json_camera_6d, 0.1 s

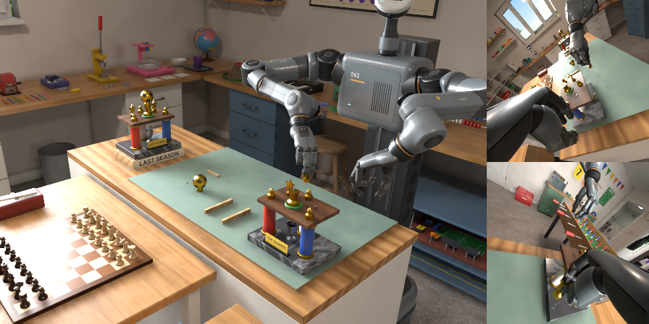R 202 23 1427, -1 94 34, 10 34 -93, 0, tips 17 41 122, 24 58 124, 6 56 123, -13 42 57. L 325 75 1150, -2 92 40, 84 23 -49, 22, tips 17 -28 123, 25 -66 125, 6 -66 124, -13 -40 67. Base. Camera 799, 2 -91 -40
{"right": {"position": [0.202, 0.023, 1.427], "rotation": [0.995, -0.025, 0.100, 0.103, 0.340, -0.935], "gripper": 0.000, "thumb": [0.017, 0.041, 0.122], "index": [0.024, 0.058, 0.124], "middle": [0.006, 0.056, 0.123], "ring": [-0.013, 0.042, 0.057]}, "left": {"position": [0.325, 0.075, 1.150], "rotation": [0.538, -0.328, 0.776, 0.842, 0.234, -0.485], "gripper": 0.022, "thumb": [0.017, -0.028, 0.123], "index": [0.025, -0.066, 0.125], "middle": [0.006, -0.066, 0.124], "ring": [-0.013, -0.040, 0.067]}, "base": [0.000, 0.000, 0.000]}

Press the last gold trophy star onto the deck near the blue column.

{"right": {"position": [0.204, 0.021, 1.394], "rotation": [0.998, 0.038, -0.043, -0.053, 0.339, -0.939], "gripper": 0.000, "thumb": [0.021, 0.065, 0.109], "index": [0.023, 0.044, 0.118], "middle": [0.006, 0.044, 0.117], "ring": [-0.013, 0.041, 0.057]}, "left": {"position": [0.325, 0.075, 1.149], "rotation": [0.538, -0.328, 0.776, 0.842, 0.235, -0.485], "gripper": 0.022, "thumb": [0.017, -0.028, 0.123], "index": [0.025, -0.066, 0.125], "middle": [0.006, -0.065, 0.124], "ring": [-0.013, -0.040, 0.067]}, "base": [0.000, 0.000, 0.000]}
